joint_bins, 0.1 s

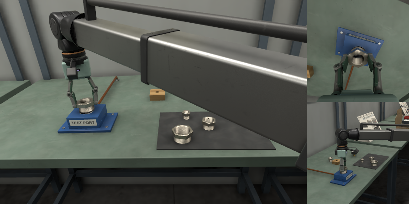R joints 41 97 216 216 0 -97 -150, 714 -586 84, 0 0 -100, 95 32 0, 52. Torso joints 565. Base. Camera 443 -16 354, 8 -89 -44, -100 -6 -6

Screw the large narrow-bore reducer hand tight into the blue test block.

128 128 128 128 128 128 128 111 128 128 128 128
